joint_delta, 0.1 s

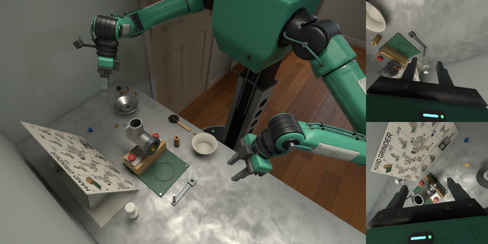R joints 63 33 -52 101 58 -91 78, 674 -139 344, 40 22 -89, -34 -87 -37, 93. L joints 6 64 -5 130 66 -80 6, 483 353 263, 40 -22 -89, 53 85 3, 46. Torso joints 821. Base. Camera 799 490 864, -39 -50 -77, -80 60 2

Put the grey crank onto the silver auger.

R500499500500499500501500 L499501501500500501499500 B501499542
